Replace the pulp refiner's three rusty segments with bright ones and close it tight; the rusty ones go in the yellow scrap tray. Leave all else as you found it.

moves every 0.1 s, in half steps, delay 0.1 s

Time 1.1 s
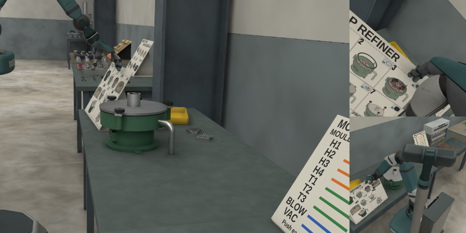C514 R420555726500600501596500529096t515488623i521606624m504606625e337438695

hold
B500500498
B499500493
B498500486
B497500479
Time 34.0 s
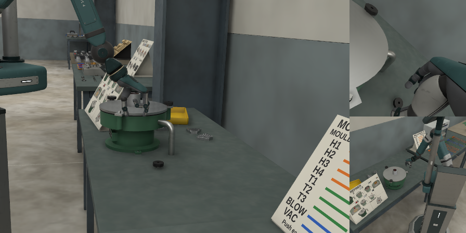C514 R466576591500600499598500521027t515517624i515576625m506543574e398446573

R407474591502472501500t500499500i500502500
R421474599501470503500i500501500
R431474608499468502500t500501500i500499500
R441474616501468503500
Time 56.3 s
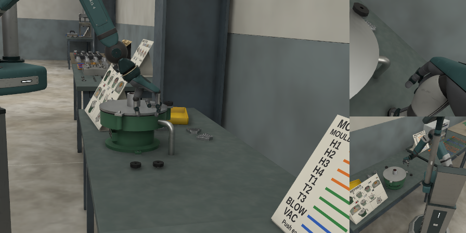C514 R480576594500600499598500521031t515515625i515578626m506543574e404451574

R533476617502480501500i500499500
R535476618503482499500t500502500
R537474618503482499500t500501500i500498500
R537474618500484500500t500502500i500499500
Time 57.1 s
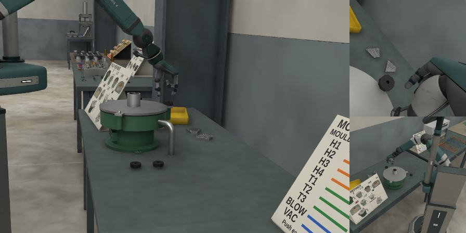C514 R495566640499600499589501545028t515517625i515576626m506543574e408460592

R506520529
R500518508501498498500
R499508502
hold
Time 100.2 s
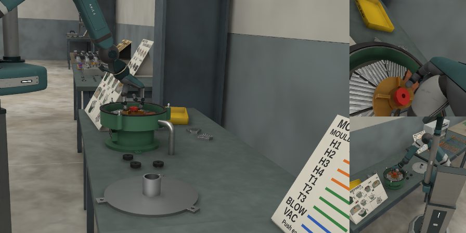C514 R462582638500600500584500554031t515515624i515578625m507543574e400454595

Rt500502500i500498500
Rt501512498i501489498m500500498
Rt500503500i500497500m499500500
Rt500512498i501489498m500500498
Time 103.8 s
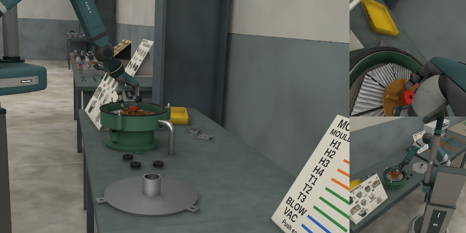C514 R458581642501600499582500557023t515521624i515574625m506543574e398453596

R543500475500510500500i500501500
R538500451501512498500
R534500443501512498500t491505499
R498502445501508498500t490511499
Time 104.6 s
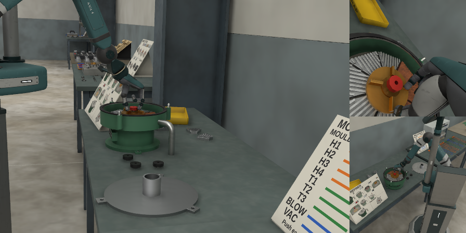C514 R461581632500600500586500550021t513523624i516573625m506543574e399452592

R466498557499486502500i502494500
R496496555i503488500
R536496546i502488499
R555500512500504500500i500497499
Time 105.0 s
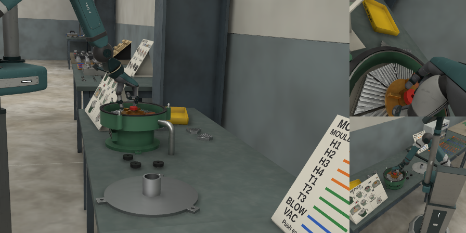C514 R457580642500600500582500557023t515521624i515574626m506543574e397453596

R547502475500510500500i499501500
R538498451500512500500
R531498445501512498500t492504500
R501502448501508498500t491509499i500501500
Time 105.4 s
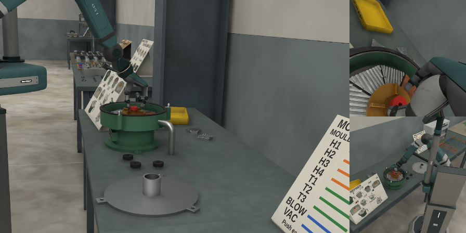C514 R466580640499600499585501553029t522513625i515572625m506543574e401455595

R461506457t495508499
R445500490500496500500t500502500
R453500525500490500500t502499500
R462502549500486500500
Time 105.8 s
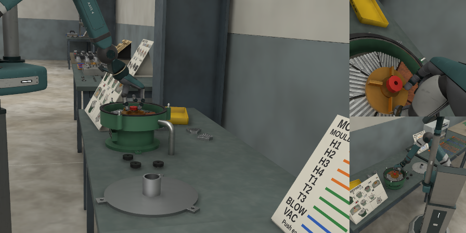C514 R461581632500600500587500550021t513522624i515573625m506543574e399452592

R466504559499486502500t501499500i502495500
R495504557498490501500i503489499
R538500547i502489499
R555500512500504500500i500498500
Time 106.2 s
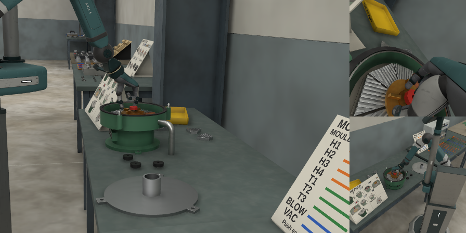C514 R457581642500600500582500557023t515521624i515574625m506543574e398453596

R545500474500510500500
R535496448501514498500i500502500
R529498440501512498500t492504500i500501500
R498500443501508498500t490509499
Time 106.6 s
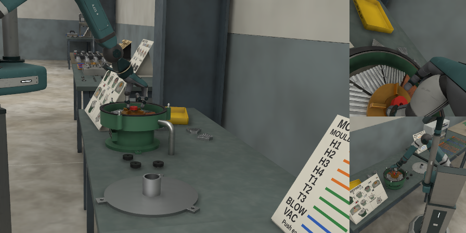C514 R465581640500600499585501553029t523513625i515572625m506543574e401456595

R458500454t495508499
R444498492500496500500t500502500
R456502529500490500500t502499500
R466506552499486502500
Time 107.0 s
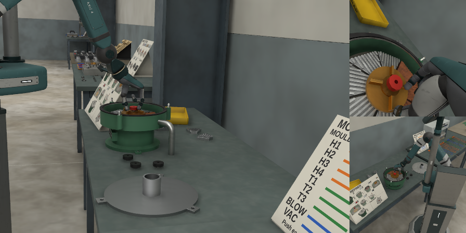C514 R461581632501600500586500550021t513522624i515573625m506543574e399452592

R466506559499486502500
R494504557i503489500
R534500546i502489499
R553500512500504500500i500497500
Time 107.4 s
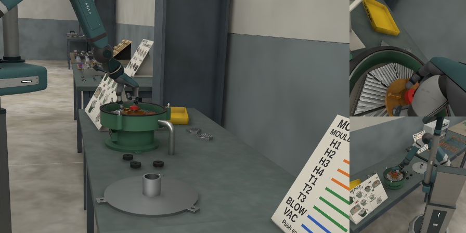C514 R457581642500600500582500557023t515521624i515574625m506543574e398453596

R545500476500508500500i499501500
R536498450500512500500
R534498443500512500500t493504500
R502498444500508500500t492509499i500501500
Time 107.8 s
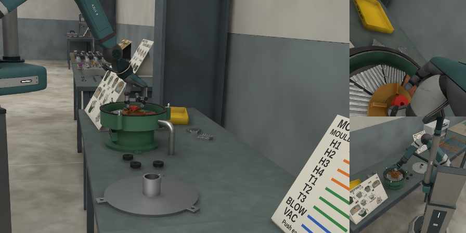C514 R465581640500600499585501553029t521514625i515572625m506543574e401456595

R461498455t496508499
R447496490501496498500t500502500
R456498529500490500500t501499500
R466500552500486500500
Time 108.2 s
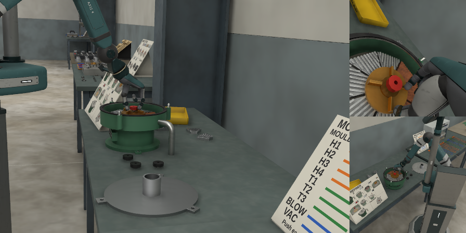C514 R461580632500600500586500550021t514522624i515573625m506543574e399452592

R467500561499486502500t501499500
R495498559i503490499
R538496549i502491499
R553500512500504500500i500498500
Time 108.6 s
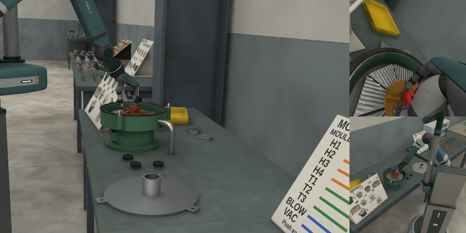C514 R457580643500600500582500557023t515521624i515574625m506543574e397453596

R542504471500510500500
R535500448501512498500i499502500
R531502440501512498500t492502500i500501500
R503502442501508498500t490508499
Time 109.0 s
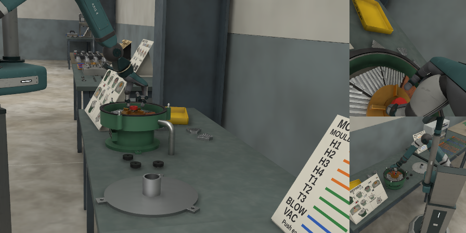C514 R465580640499600500585501553029t524514625i515572625m506543574e401455595

R462500453t492510499
R445498490500496500500t498503500
R455502526500490500500t501500500
R464508550500486500500
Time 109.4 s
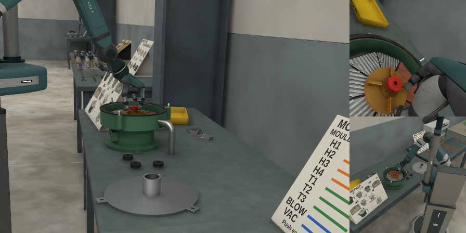C514 R461580632500600500586500550021t513522624i515573625m506543574e399452592

R467508555498486501500t502499500
R495506553i503490500
R534502548499496502500i502490499
R539502530i500497500
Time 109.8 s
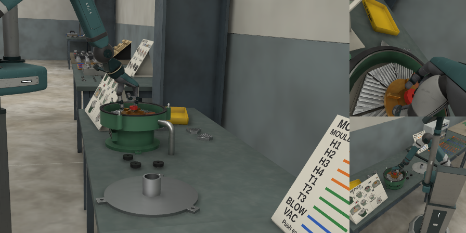C514 R457581642500600499582500557023t515521624i515574625m506543574e398453596

R517500513i499501500
hold
hold
R515500477500506500500
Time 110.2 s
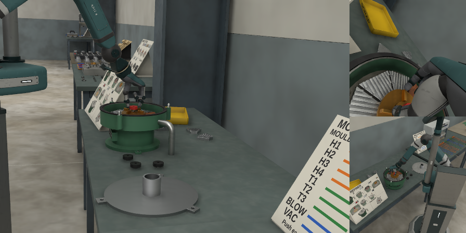C514 R462581646500600499582501558022t515521624i515572625m506543574e400456598

R529498459500510500500
R536498448501512498500
R533500445501512498500t492503500
R499502448t490509499
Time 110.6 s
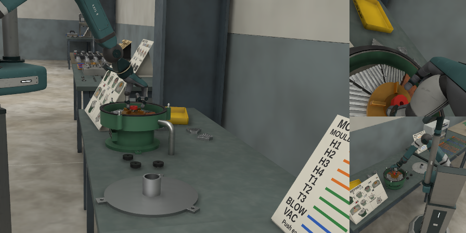C514 R466581639500600499585501553030t522513625i515572625m506543574e401456595

R457502456500504500500t496507499
R444498492500496500500t500502500
R453498530500490500500t502500500
R466500552500486500500
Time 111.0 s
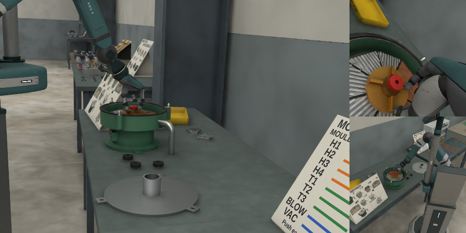C514 R461581632500600500586500550021t513522624i515573625m506543574e400452592

R469502555499486502500t501499500
R498500549i502489500
R540498539i501492499
R553500510500504500500i500498500
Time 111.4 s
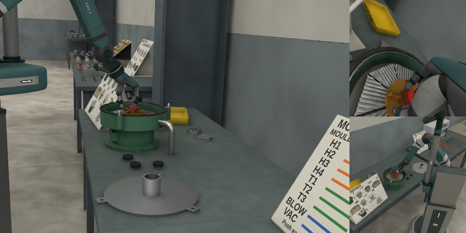C514 R457581642500600500582500557022t515521624i515574625m506543574e398453596

R543498475500510500500i500501500
R535496452500512500500
R533498445501512498500t493505500
R503502449501508498500t494510499
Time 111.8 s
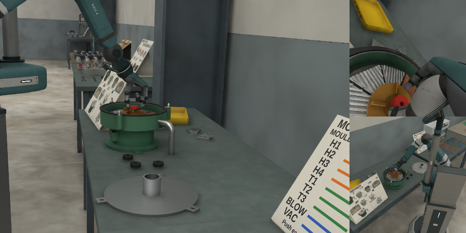C514 R465580640499600499585501553030t519513625i515572625m506543574e401455595

R459502456
R443498489500496500500t501501500
R453498525500490500500
R465502548500486500500t501499500
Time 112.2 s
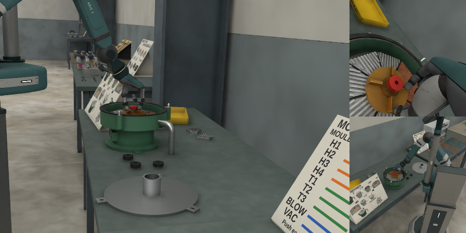C514 R461580632500600500586500550021t514522624i515572625m506543574e399452592

R469504555499486502500
R497504551i502490500
R537502543i501491499
R553502512500504500500i500498500
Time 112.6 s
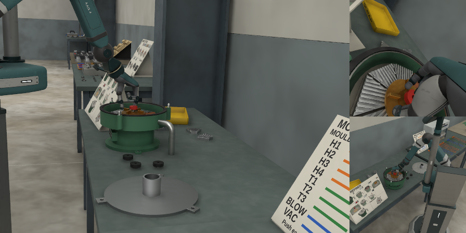C514 R457581642500600500582500557022t515521624i515574625m506543574e398453596

R545500476500510500500i500501500
R538496451500512500500
R536498444501512498500
R501502448501508498500t496510499
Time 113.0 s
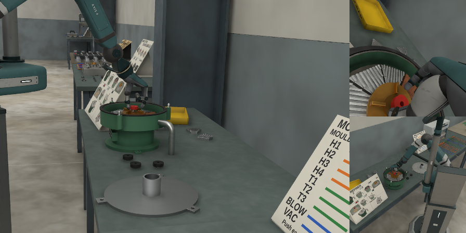C514 R466581639500600499585501553030t518513625i515572625m506543574e401456595

R457502456
R441498489500496500500t500501500
R450498527500490500500
R462500551499486502500
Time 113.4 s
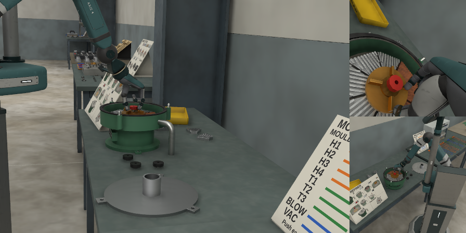C514 R461581632501600500586500550021t514522624i515573625m506543574e399452592

R464502556499486502500t501499500i502494500
R497502553i502489499
R539502545i501491499
R553504512499504502500i500498500
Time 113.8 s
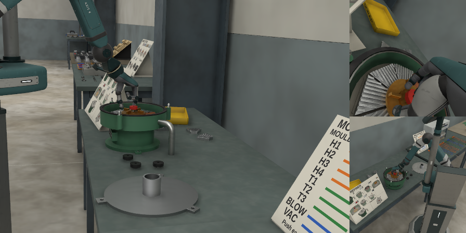C514 R456581642500600500582500557022t515521624i515573625m506543574e397453596

R542502473500510500500i500501500
R533496447501512498500
R532496443501512498500t496504500
R501498448500508500500t496507499
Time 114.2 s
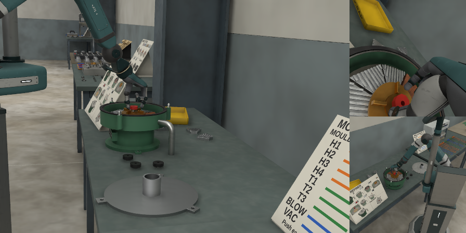C514 R465581639500600500585500553028t518515625i515572625m506543574e401455595

R457498456
R443494489500496500500t500501500
R455500526500490500500
R467504548500486500500
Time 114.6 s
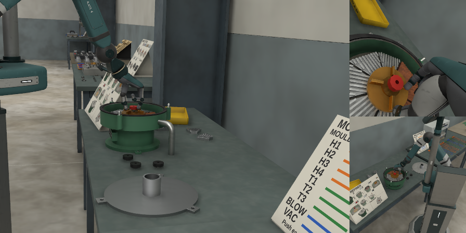C514 R460580632500600500586500550022t515521624i515573625m506543574e399452592

R466508557498486501500i502495500
R496506555498490501500i502489500
R537502544i501490500
R552500514502504501500i500498500
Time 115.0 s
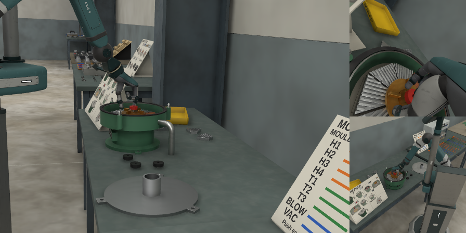C514 R456581642500600499582500557023t515521624i515574625m506543574e397453596

R542498477502510501500i500501500
R533494452500514500500
R535496448500514500500
R514502460504512501500t496507499
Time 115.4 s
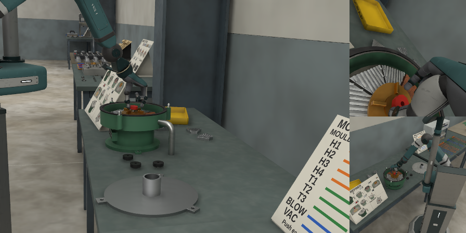C514 R465580640500600500585501553028t518515625i515572625m506543574e401455595

R482502478506510502500
R466498502510510503500t500501500
R471498520511510505500
R485502521t501499500
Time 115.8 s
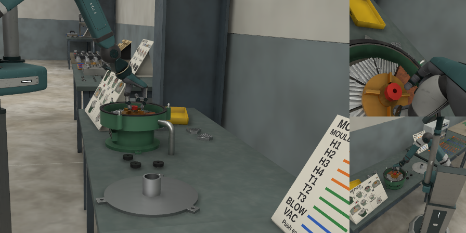C514 R464580635498600504589500546021t514522624i515573625m506543574e400453593

R493500510
hold
hold
R500504500502504501500
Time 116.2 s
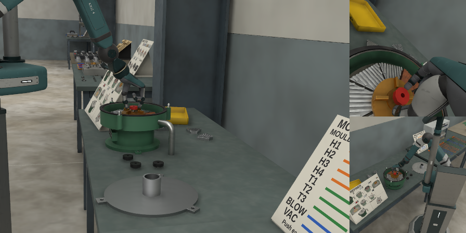C514 R462580638496600507590500543022t515521624i515573625m506543574e399453594

R500508500504506501500t500505500i500495500
R501506498504506501500
R500502500i500495500
Rt500504500i500499500
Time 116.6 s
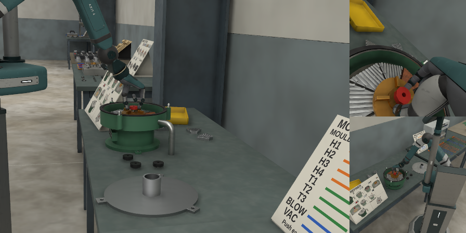C514 R462581638496599509591500541018t515524624i515570625m506543574e400454594

hold
Rt500503500
Rt500503499i500493499
Rt501512497i502485496m500500498
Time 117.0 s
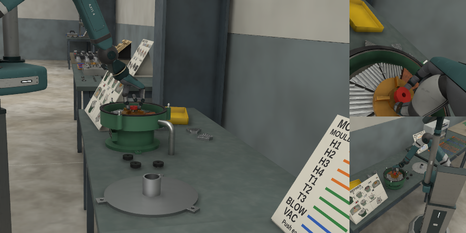C514 R462581638496599509592500540014t515527624i515569626m506543574e400454594

Rt502520494i503477493m500500497
Rt502521493i503477492m500500497
Rt502522493i503477492m500500497
R498500499496494499500m500500497
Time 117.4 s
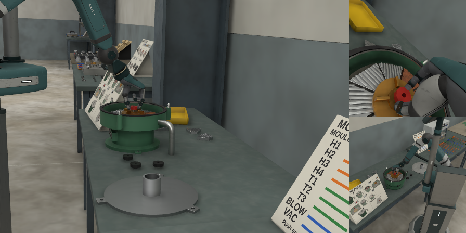C514 R462581638496599510592500540012t515528624i515567625m507543571e400454594

R498500499491486495500m500500497
R498500501486476492500m500500497
R497498503482470490500
R498496501484474491500m500500497
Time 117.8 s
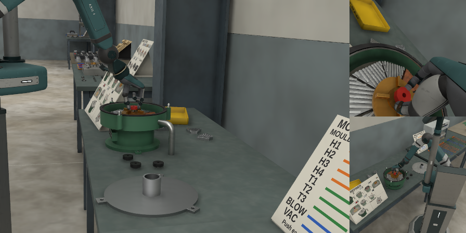C514 R462581638500600502586500551012t515528624i515567625m507543567e400454594

R498492501490482493500
R498484499
R499476498501504502500m500501498
R501474498507512506500
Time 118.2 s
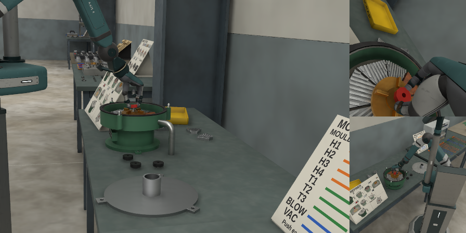C514 R462579638504600496580500560012t515528624i515567625m507543564e399453595

R502476501508514507500
R502486501
R500494500
hold
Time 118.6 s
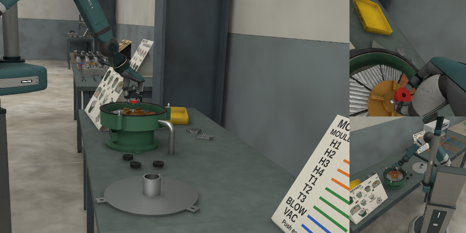C514 R462575638500600499584500554012t515528624i515567625m507544563e397451593

hold
R502484499
R506468493500502500500
R520458475500508500500
R536460450500514500500
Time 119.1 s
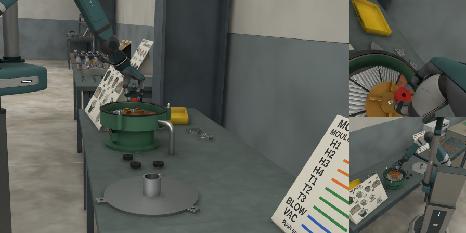C514 R462572638500600499584500554012t515528624i515567625m507544563e395449592

R556482425500518500500
R571508411500522500500
R579520405500524500500
R581520403500524500500t500522493m500501500
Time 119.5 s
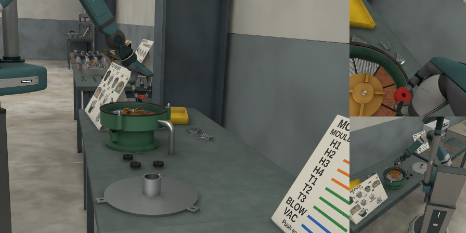C514 R472568625500600500590500543012t515528624i515567625m507544563e397448585

R579520405501522498500
R575526403501522498500
R574530401500522500500
R572536400498520499500
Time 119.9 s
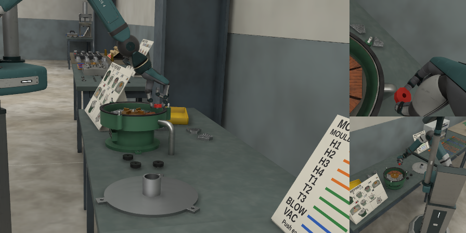C514 R488573606500600500596500527013t514528624i515567625m507545563e406454579

R571546404499518498500
R569562410499516498500
R557582429500514500500
R542600452500510500500
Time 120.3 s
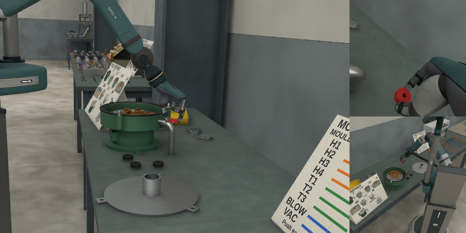C514 R503583587499600500599501514013t513528624i515567625m507545563e417464572

R521610473
R506610487t503522493
R502594494
R502574499
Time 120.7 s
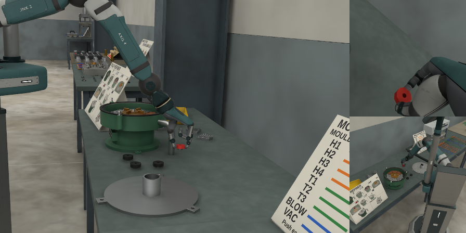C514 R508604581499600500600501509013t513528624i515567625m507545563e427481570

R499550502
R497532503t503517495i503483495
R498514501t501506499i501494499
Rt500499500i500501500
